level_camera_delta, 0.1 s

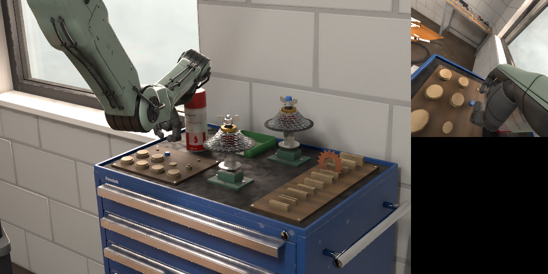R -137 613 1744, 0 100 -1, -60 1 80, 13, tips 22 34 129, 23 79 130, 8 53 90, -13 48 80. Base. Camera 656, -2 33 94, 100 5 0

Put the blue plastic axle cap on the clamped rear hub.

R501516502501500500501t500500501i500501500m500500500r500500500
